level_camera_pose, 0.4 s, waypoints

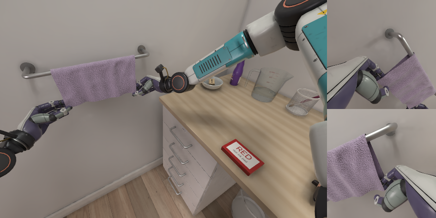R -121 317 505, -85 50 -15, -18 0 98, 22, tips 15 30 122, 21 67 123, 4 67 123, -12 67 119, -28 69 108. L -337 296 378, 74 0 67, 67 0 -74, 23, tips 15 -29 121, 21 -69 123, 4 -67 123, -12 -67 120, -28 -69 108. Camera 1204, 0 63 77, 100 0 0
R470579376415550485482500598022t500500500i500500500m500500500r500500500l500500500 L416574344574500567567500426023t500500500i500500500m500500500r500500500l500500500

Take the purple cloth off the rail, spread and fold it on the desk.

R470579376415550485482500598023t500498500m500499500 L416574344574500567567500426019t500501501l500499500
